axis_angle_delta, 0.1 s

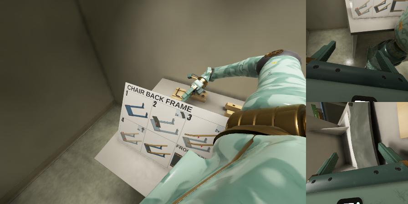R 373 -482 88, 13 84 -52, 25 -54 -81, 110. L 368 251 172, 11 -79 -61, -99 -6 -11, 110. Base. Head -40 46. Camera 152 -52 516, 53 -45 -72, -64 -77 0

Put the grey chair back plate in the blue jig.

right position: 0.0 0.1 0.0; rotation: -0.51 -0.76 0.40 0.1
left position: 0.0 0.0 0.0
base: 0.0 0.0 0.0
head: 0.2 0.0
